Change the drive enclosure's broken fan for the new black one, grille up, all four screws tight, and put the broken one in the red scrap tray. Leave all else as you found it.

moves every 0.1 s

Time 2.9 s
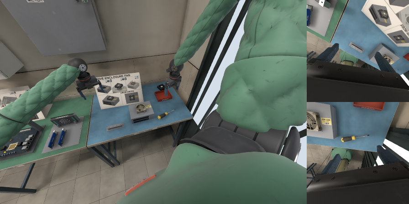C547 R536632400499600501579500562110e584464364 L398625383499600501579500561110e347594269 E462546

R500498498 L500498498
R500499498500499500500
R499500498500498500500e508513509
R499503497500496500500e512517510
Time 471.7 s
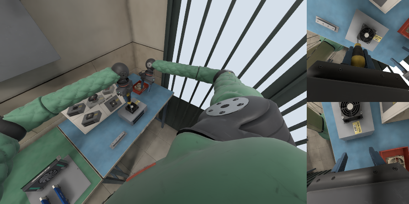C550 R484656412474590465419499558066e612600378 L458634366499600500538500593029e361592287 E462550

hold
hold
hold
L499501498501505500500
L499501498501515500500
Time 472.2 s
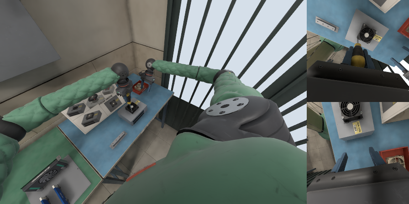C551 R484656412474590465419499558066e612600378 L458634366499600501540499592029e361592286 E462550

L501501499500525501500
L501501499500532501500
L502501499500536501500
L500501499500538500500
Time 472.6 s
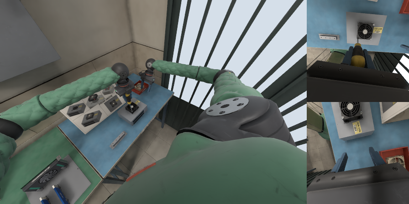C550 R484656412474590465419499558066e612600378 L459634366500600501575500566029e360589287 E462550

L500501499500539500500
L500501497501537500500
L502501497501538501500
L502501498500538501500
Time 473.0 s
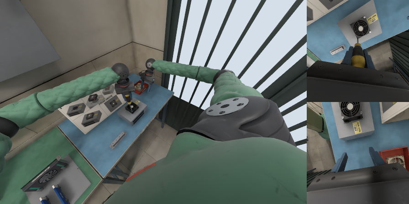C550 R484656412474590465419499558066e612600378 L459634366500600502599499517029e359585288 E462550

L500501499499539500500
L500501497500538500500
L500501497500538500500
L501501497500537501500
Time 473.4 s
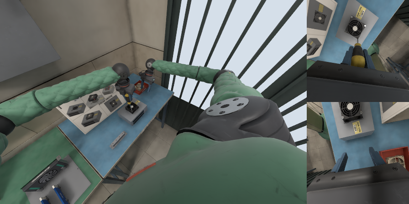C551 R484656412474590465419499558066e612600378 L460634366501600502592499461029e359581288 E462550

L501501497500537501500
L501501497500538501500
L500501498499539500500
L499501498499538500500
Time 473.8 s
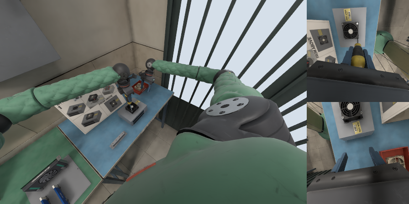C550 R484656412474590465419499558066e612600378 L460634365502600501558500418029e358578289 E462550

L499501497500538500500
L500501497500538501500
L500502497500538501500
L500501497500538501500
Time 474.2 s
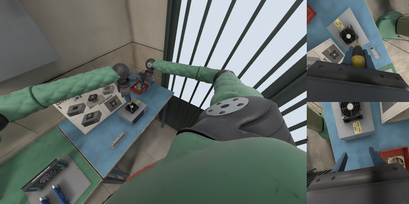C550 R484656412474590465419499558066e612600378 L460634365502600500506500400029e358575290 E462550

L500501497500538501500
L499501497500538501500
L498501497500539500500
L498502497500538500500
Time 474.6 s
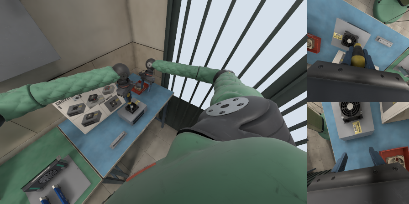C551 R484656412474590465419499558066e612600378 L460634364502600499453500412029e357572289 E462550

L499501497500538501500
L498501497500538501500
L498501498500539501500
L498501498500539501500
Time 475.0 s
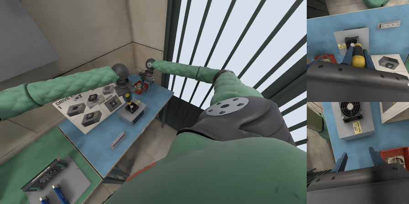C551 R484656412474590465419499558066e612600378 L459634364502600499413501450029e357570289 E462550

L500501498500539502500
L498502498500538501500
L498501499500537501500
L498501499500536501500
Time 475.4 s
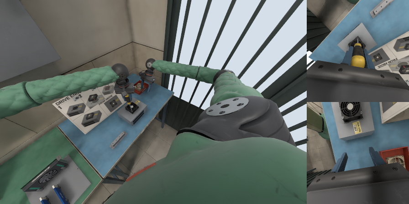C551 R484656412474590465419499558066e612600378 L459634364501600499400501504029e356568290 E462550

L499501499500531501500
L499501499500524501500
L499501499500512501500
hold
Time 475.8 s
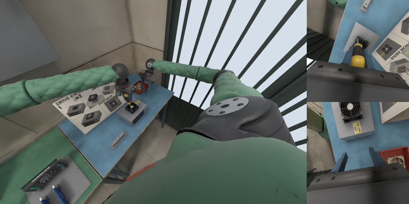C551 R484656412474590465419499558066e612600378 L458634364500600498407500537029e357566290 E462550

hold
L500497498
L499496498
L499494499
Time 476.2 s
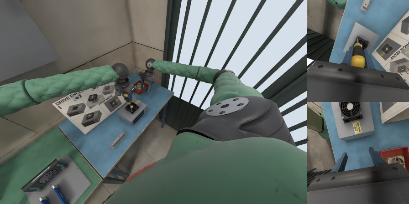C551 R484656412474590465419499558066e612600378 L458633364500600498407500537029e357566290 E462550

L499493497501499501500
L499495497501490500500
L501497498500478500500
L502498498500463500500
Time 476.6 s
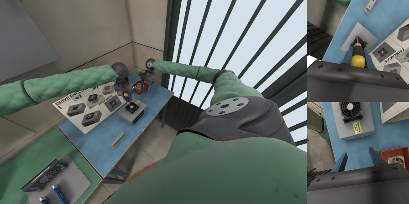C551 R484656412474590465419499558066e613600378 L459632364499600499401500515029e357566290 E462550

L502498498500453500500
L501499499500448500500e503510501
L501499499500447500500
L501498499500447500500
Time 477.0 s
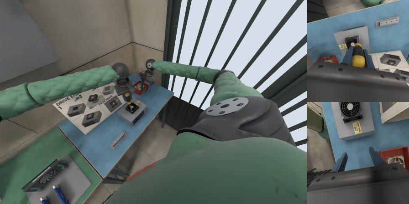C551 R484657412474590465419499558066e612600378 L459633364500600498418500443029e357570289 E462550

L501499498500447500500
L500498499500446500500e504512502
L500499499500448500500
L500498500500447500500
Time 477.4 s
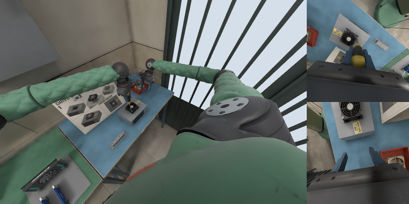C551 R484656412474590465419499558066e612600378 L460632364502600499484500401029e358574289 E462550

L501498500500447500500
L501499499500448500500e506512502
L500499499500447500500
L499498500500447500500
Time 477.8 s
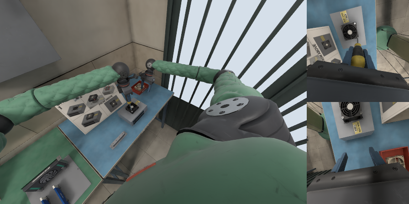C551 R484657412474590465419499558066e612600378 L460633365502600500557499418029e359580289 E462550

L499499499500447500500
L499498499500447500500e506514501
L499498499500447500500
L499499499500447500500
